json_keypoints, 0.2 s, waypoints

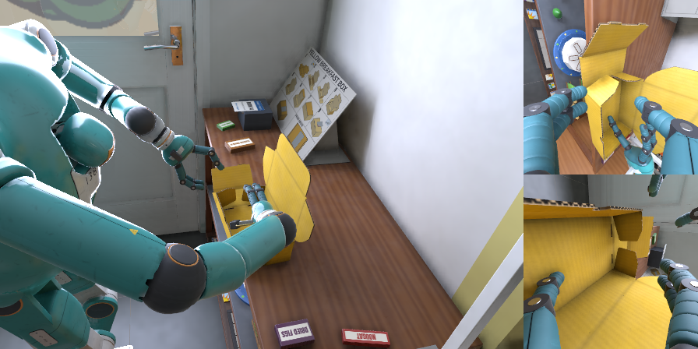R 510 -13 836, 1 82 -58, -7 58 81, 124, tips 0 -71 146, 12 71 147, -12 70 147. L 407 128 865, 71 -14 -69, 70 2 71, 61, tips 0 40 146, 12 -38 147, -12 -38 146. Base. Camera 302 -723 1533, 23 76 -61, 97 -23 8
{"right": {"points": [508.5, -110.8, 904.7, 515.1, -54.2, 776.8, 504.3, 28.8, 894.3], "thumb": [0.0, -70.9, 146.5], "index": [11.5, 70.5, 146.6], "middle": [-11.5, 70.4, 146.8]}, "left": {"points": [322.3, 145.5, 948.1, 435.5, 129.3, 893.7, 378.4, 127.3, 836.0], "thumb": [0.0, 40.1, 146.1], "index": [11.5, -38.2, 146.8], "middle": [-11.5, -38.2, 146.2]}, "base": [0.0, 0.0, 0.000]}

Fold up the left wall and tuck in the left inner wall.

{"right": {"points": [506.7, -113.9, 889.9, 511.9, -56.8, 761.7, 501.9, 26.2, 881.4], "thumb": [0.0, -92.7, 135.8], "index": [11.5, 70.8, 146.5], "middle": [-11.5, 69.7, 147.0]}, "left": {"points": [366.5, 171.8, 966.0, 464.4, 141.6, 891.5, 395.9, 136.2, 848.0], "thumb": [0.0, 39.9, 146.1], "index": [11.5, -38.0, 146.1], "middle": [-11.5, -38.5, 146.2]}}
